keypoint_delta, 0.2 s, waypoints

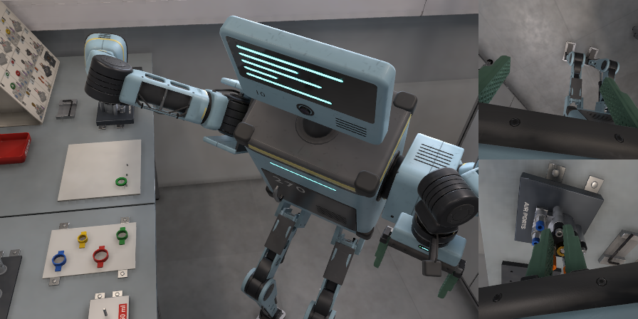R -394 856 1265, -13 98 17, -79 0 -62, 13. L 339 707 485, 0 100 0, -85 0 53, 110. Base. Camera 951, 2 66 75, 100 -3 0

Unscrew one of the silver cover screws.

R499512501499500501499500501 L500500499 B500500500
